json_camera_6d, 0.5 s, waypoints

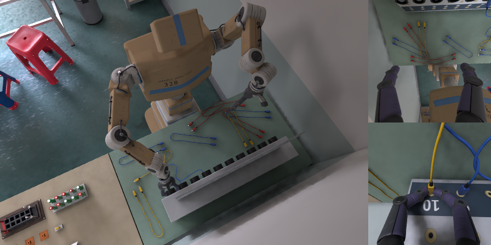R -68 397 1236, 20 73 66, 91 -39 15, 3, tips 0 -8 144, 0 12 143. L 294 -96 1047, -1 34 94, -89 42 -16, 126, tips 0 75 146, 0 -74 147. Base. Camera 2144, 1 -35 -94
{"right": {"position": [-0.068, 0.397, 1.236], "rotation": [-0.368, -0.564, 0.739, 0.907, -0.392, 0.152], "gripper": 0.003, "thumb": [0.000, -0.008, 0.144], "index": [0.000, 0.012, 0.143]}, "left": {"position": [0.294, -0.096, 1.047], "rotation": [0.449, 0.841, -0.302, -0.894, 0.419, -0.161], "gripper": 0.126, "thumb": [0.000, 0.075, 0.146], "index": [0.000, -0.074, 0.147]}, "base": [0.000, 0.000, 0.000]}

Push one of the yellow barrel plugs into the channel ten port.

{"right": {"position": [-0.070, 0.397, 1.236], "rotation": [-0.364, -0.560, 0.745, 0.909, -0.389, 0.152], "gripper": 0.000, "thumb": [0.000, 0.003, 0.139], "index": [0.000, -0.004, 0.136]}, "left": {"position": [0.293, -0.097, 1.047], "rotation": [0.449, 0.840, -0.304, -0.893, 0.419, -0.162], "gripper": 0.126, "thumb": [0.000, 0.075, 0.146], "index": [0.000, -0.074, 0.147]}, "base": [0.000, 0.000, 0.000]}
